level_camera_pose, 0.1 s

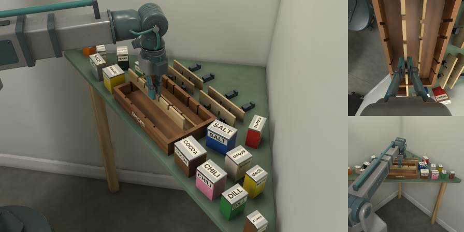R -56 617 798, -1 100 1, 81 0 58, 5. Camera 711, 0 66 75, 100 0 0
R486654450499600501581500558005

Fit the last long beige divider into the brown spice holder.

R486654450499600501581500558000
